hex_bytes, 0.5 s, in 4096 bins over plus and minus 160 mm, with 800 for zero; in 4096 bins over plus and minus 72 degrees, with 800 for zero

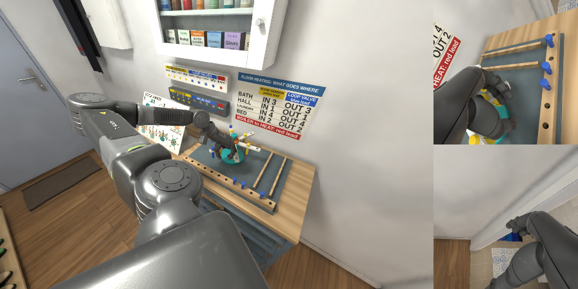R 573 24 -12, -1 100 0, 90 1 43, 96, tips 15 -12 123, 21 106 124, 4 106 125, -13 107 122, -28 104 102. L 37 477 471, 1 100 0, -100 1 -5, 26, tips 15 -26 125, 24 -67 126, 6 -67 125, -10 -40 62, -22 -40 55. Base. Head 65 40. Camera 633, 0 65 76, 100 0 0

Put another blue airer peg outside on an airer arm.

801814807800800800000800800800800800800800800800800800800800800800A97610A547F07FA915AC17FD81B8007FD7DF8008007DE8008028028247FC7F582F800800800800800
